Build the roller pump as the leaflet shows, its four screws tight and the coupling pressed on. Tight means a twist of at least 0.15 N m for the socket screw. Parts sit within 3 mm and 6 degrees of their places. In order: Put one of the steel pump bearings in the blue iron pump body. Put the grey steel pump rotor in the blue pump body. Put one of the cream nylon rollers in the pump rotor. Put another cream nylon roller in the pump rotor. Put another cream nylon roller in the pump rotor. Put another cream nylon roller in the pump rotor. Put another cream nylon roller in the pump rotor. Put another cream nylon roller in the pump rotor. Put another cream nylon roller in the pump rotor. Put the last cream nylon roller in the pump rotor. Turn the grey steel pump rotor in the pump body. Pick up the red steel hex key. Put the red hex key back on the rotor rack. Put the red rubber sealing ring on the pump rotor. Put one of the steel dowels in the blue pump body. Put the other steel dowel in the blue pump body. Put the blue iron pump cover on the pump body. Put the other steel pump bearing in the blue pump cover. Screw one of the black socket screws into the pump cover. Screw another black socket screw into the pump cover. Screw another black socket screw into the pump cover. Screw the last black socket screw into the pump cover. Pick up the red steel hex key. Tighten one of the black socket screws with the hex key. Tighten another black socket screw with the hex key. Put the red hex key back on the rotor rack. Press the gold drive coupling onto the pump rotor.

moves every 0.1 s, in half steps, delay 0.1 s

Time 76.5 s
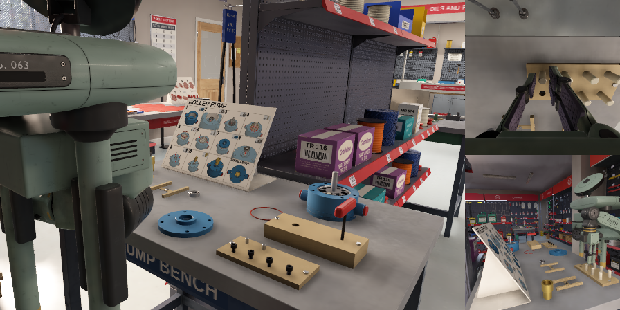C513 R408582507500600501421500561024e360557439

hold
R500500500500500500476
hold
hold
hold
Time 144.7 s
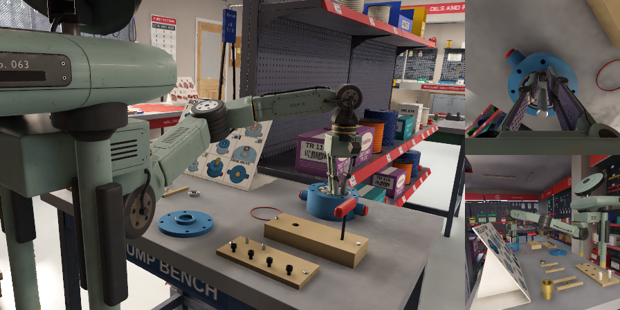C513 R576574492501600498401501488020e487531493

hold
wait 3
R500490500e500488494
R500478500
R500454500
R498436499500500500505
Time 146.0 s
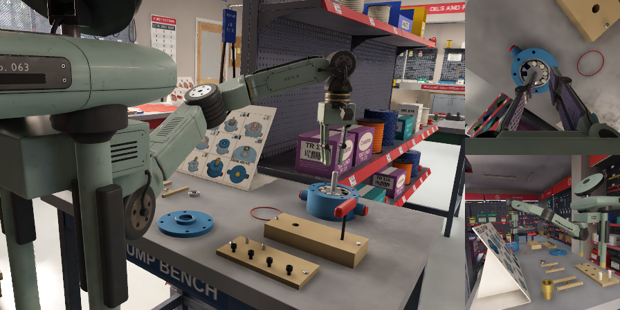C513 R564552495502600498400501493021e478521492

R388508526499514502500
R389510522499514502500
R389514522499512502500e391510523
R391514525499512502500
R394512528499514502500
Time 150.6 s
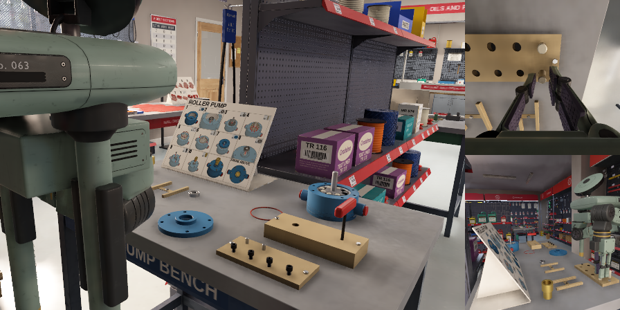C513 R389583539500600500421500562022e367539452

hold
R501500498
hold
hold
R500500500500500500481
hold
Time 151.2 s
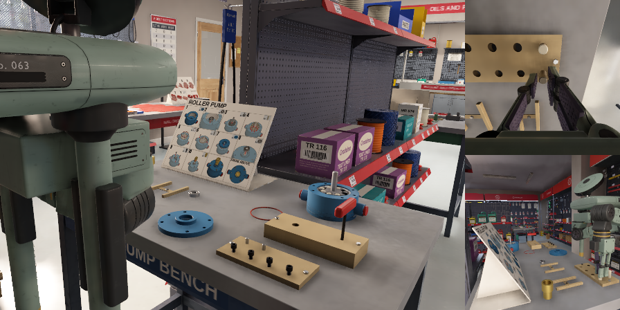C513 R389583538500600500421500562017e367539452

hold
hold
hold
hold
hold
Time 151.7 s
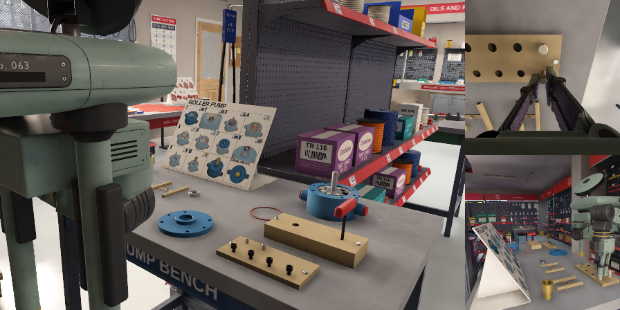C513 R389583538500600500421500562011e367539452

hold
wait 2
R500490500
R500478500
R501458498e508474500
R505442497
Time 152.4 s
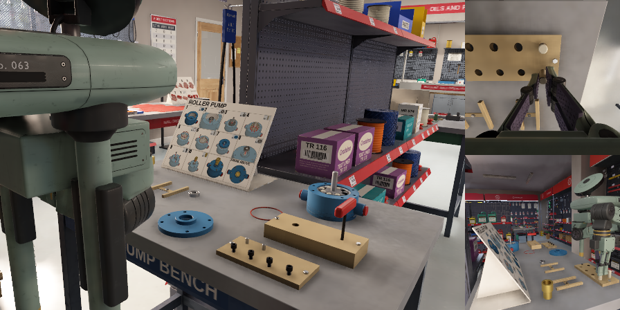C513 R389580538500600500421500562011e368536452

R520428495500496500500
R540426493500490500500e519458507
R568444487500484500500
R592470479498478499500
R600488477498476499500e512492516
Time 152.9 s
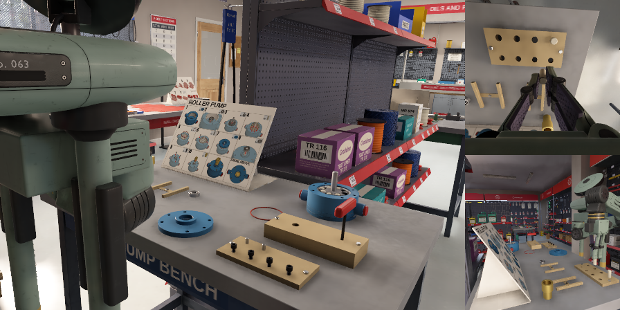C513 R400563536500600501416499554011e372527454

R604490478499476498500
R607490475501476498500e514502529
R609490475500476500500
R607490477499476498500e526496539
R606488479499474498500e529498544
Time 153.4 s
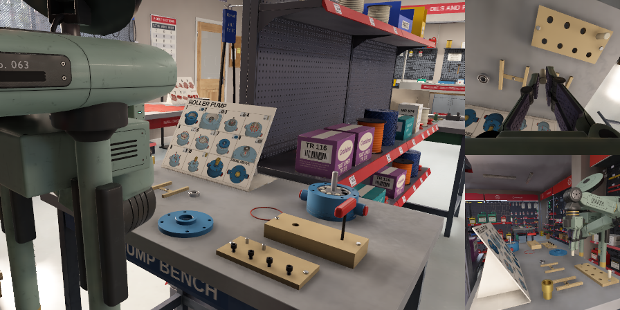C513 R428560529499600501406499534011e377526461

R604490480501474498500e533504551
R604490480500474500500
R604492478498476499500e543498552
R605492476499476498500e548504558
R605494476501476498500e553500555
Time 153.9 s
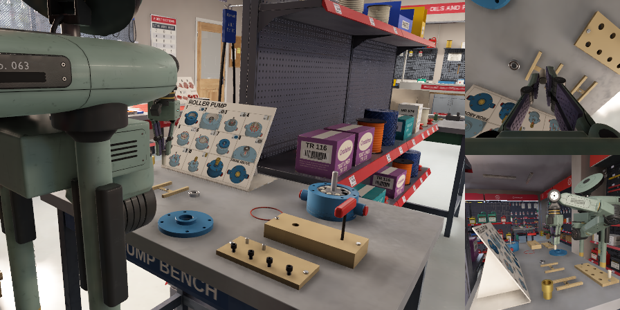C513 R456558523500600500401500512011e388525475

R607492475501474498500
R605490476500474500500e564484544
R603490476500476500500
R607490475501476498500
R609488475501474498500e580478534
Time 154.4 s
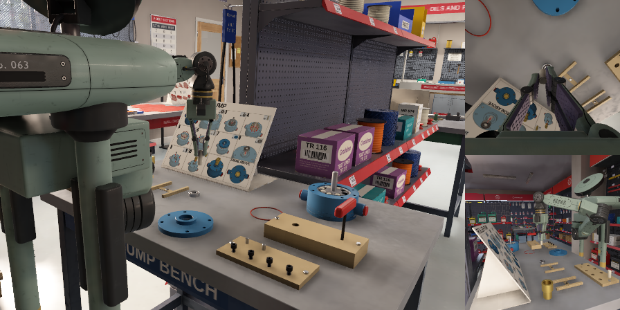C513 R484555517499600500401499489011e406520486

R609488475501474498500e585490537
R607490477501476498500
R603490476501476498500e591502531
R603488474501476498500
R605490476501476498500
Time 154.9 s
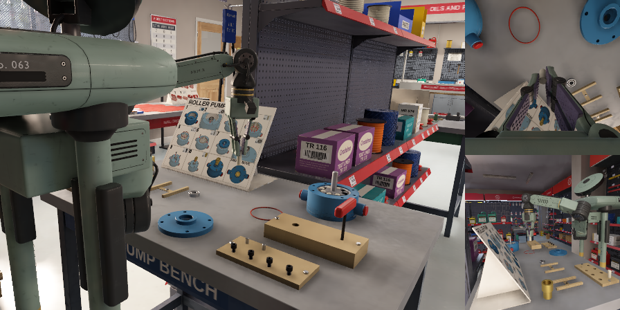C513 R513552510500600500406500466011e431518495

R604492478501476498500e601504517
R605492476501476498500
R607492475500474500500
R603492474502474501500
R603494474502476499500
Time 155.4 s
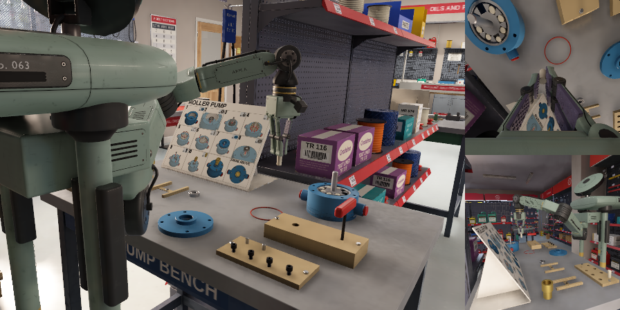C513 R541550503499600499416499445011e460517495

R602496478503476497500
R604494478501476496500
R607492477501476498500e607498454
R601498481502476499500
R587522486502478499500
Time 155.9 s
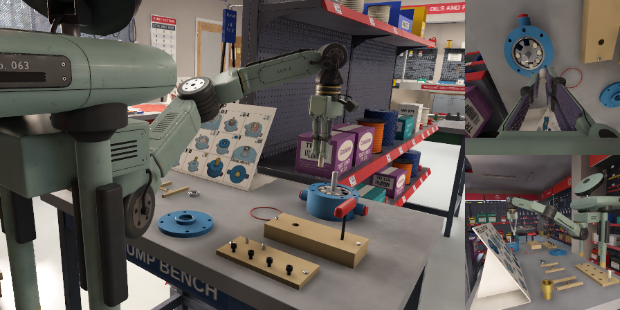C513 R569548496499600499431499428011e488517485

R564550494502484499500
R535566500
R510564501501498498500
R497548503e484512520
R498528501
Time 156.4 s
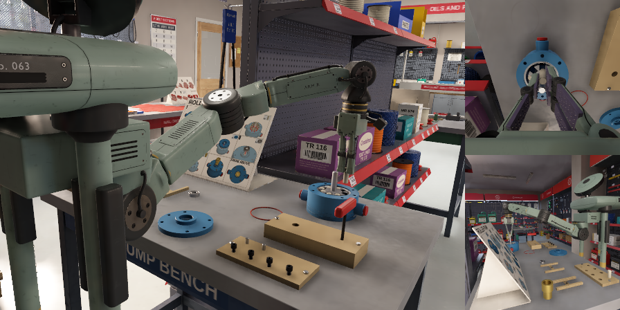C513 R581562494500600501438500421011e494524485

R499514502
R500510500
R500506500
R500504500
hold
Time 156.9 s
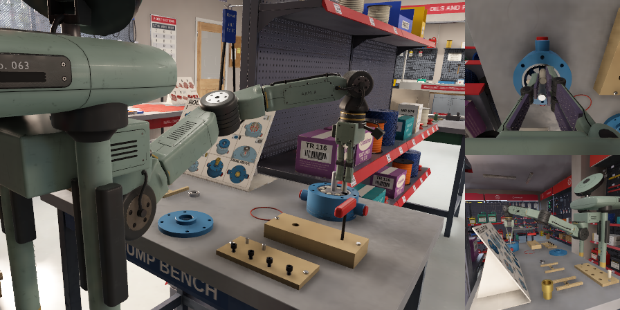C513 R581565495500600500438500421011e493525486

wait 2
R502502501
R502506501
R502508501
R500508500
R501506498
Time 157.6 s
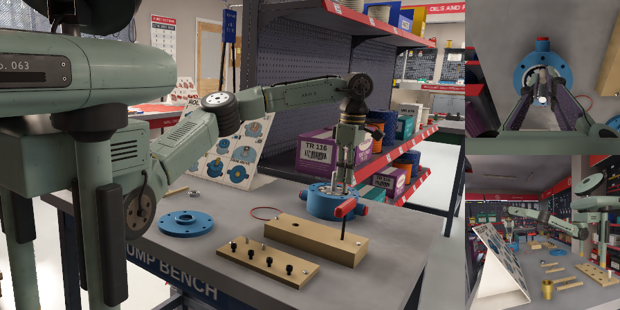C513 R581566495500600500438500421011e494526486

R500506500
R500504500
hold
hold
R498506499
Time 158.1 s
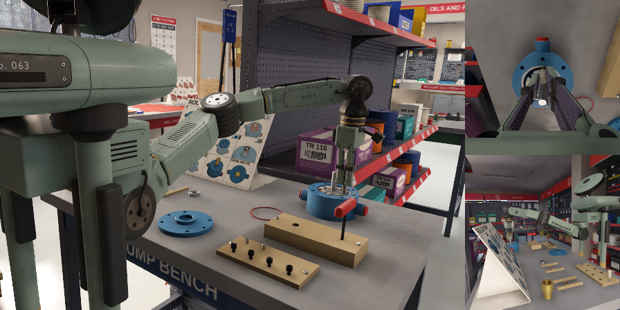C513 R581568495500600500438500422011e493526487

R498514499
R500520500
R500522500
R500522500
R500518500
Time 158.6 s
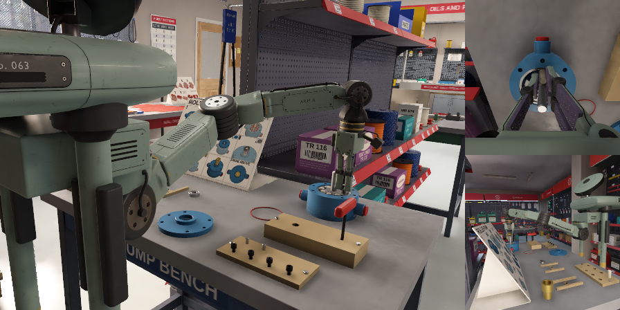C513 R581572495500600500438500421011e493528488

R500510500
hold
hold
R500500500500500500504
R500502500
R500502500500500500508
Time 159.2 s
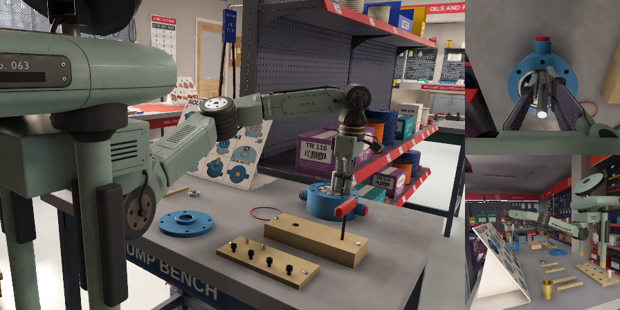C513 R581574495500600500438500421011e492529489

hold
R500502500500500500514
hold
R500502500
R500502500500500500492
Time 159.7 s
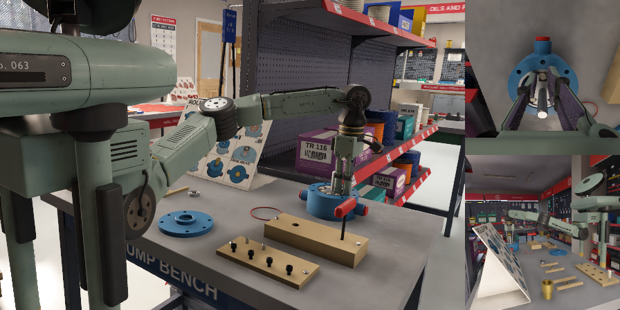C513 R581574495500600500438500421026e492529489

hold
hold
hold
hold
hold
hold
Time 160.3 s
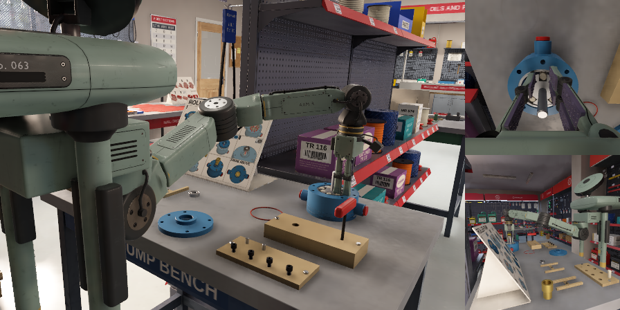C513 R581574495500600500438500421021e492529489

R500502500500500500503
R500502500
hold
hold
hold
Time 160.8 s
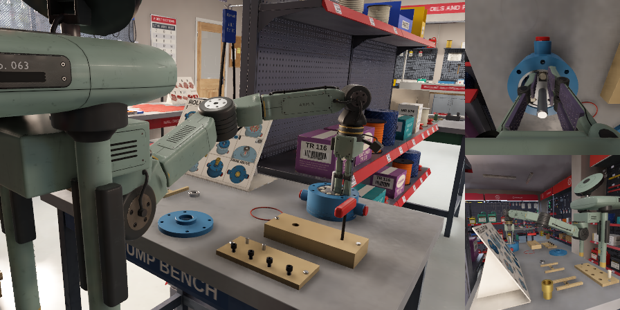C513 R581574495500600500438500421020e492529489

hold
R500492500
R500478500500500500504
R501456498e504476485
R498436499
R489416501502502501500
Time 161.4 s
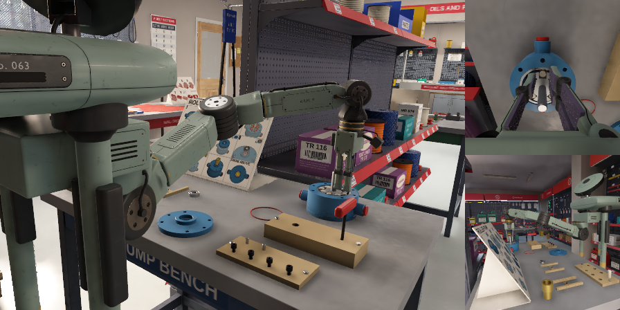C513 R581567495500600500438500421024e493525486

R474410503500506500500
R442438506500514500500e451464511
R411472514500520500500
R394500519500522500503
R392510521499524502503e390496541
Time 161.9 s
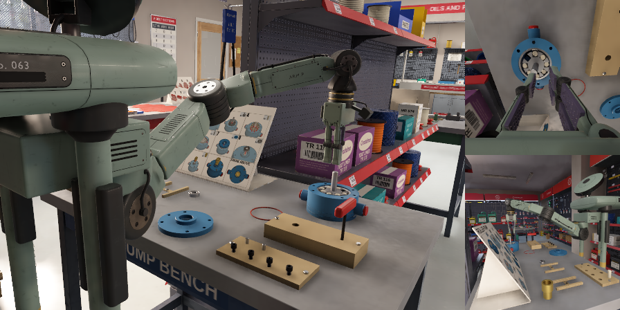C513 R566552497501600501430501429024e477518491

R392514521499526502500
R392512521499526502496
R389512522498524501500e393508519
R388512521498524501500
R383512522499526502500
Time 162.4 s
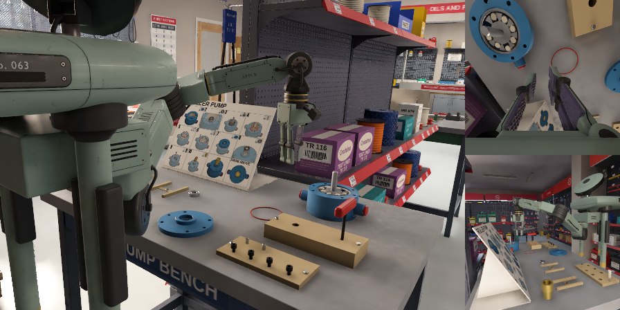C513 R538555502501600501416501447022e447519497

R384512520499526502500
R386512521499526504500e397524497
R388510520497524503500
R389510518498524501500
R387510517499526502500e404534480
